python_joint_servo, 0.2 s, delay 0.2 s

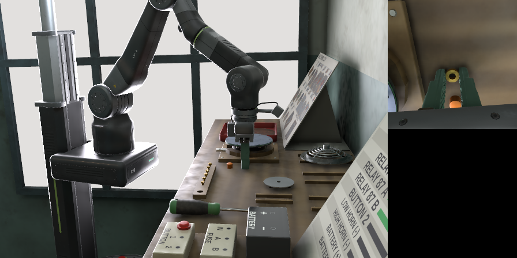R joints 12 46 77 0 56 -25, 588 -175 14, 0 0 -100, 23 -97 0, 17. Torso joints 424. Base. Camera 893 -1253 378, -38 90 -23, 92 38 -4
arm.servo_j([0.202, 0.808, 1.344, 0.001, 0.984, -0.435])
arm.gripper.move(0.017)
torso.move(0.424)
base.move(0.000, 0.000, 0.000)

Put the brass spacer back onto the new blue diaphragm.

arm.servo_j([0.175, 0.733, 1.342, 0.001, 1.061, -0.407])
arm.gripper.move(0.011)
